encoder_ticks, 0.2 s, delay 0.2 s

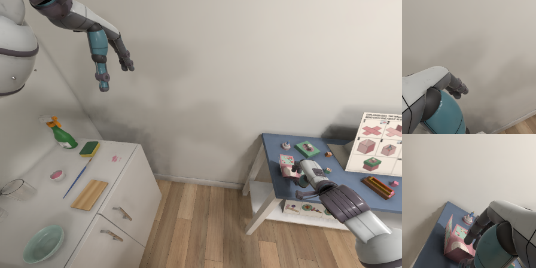R joints 4 50 -2 128 5 -54 51, 585 -397 62, 36 -6 -93, 92 -16 36, 28, tips 21 33 153, 29 82 154, 5 82 154. L joints 86 54 -26 125 67 -113 47, 600 290 495, 0 0 -100, -100 0 0, 119, tips 21 14 152, 30 -130 154, 6 -130 154. Torso joints 495. Base. Camera 188 7 666, 72 6 -69, 9 -100 0
2092,2617,2027,3499,2105,1437,2627,28,21,33,153,29,82,154,5,82,154,3025,2662,1754,3466,2807,765,2579,119,21,14,152,30,-130,154,6,-130,154,495,0,0,2048

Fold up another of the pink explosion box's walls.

2088,2623,2035,3510,2112,1429,2628,28,21,33,153,30,82,154,6,82,154,3025,2662,1754,3467,2807,765,2579,119,21,14,152,30,-130,154,6,-130,154,495,0,0,2048
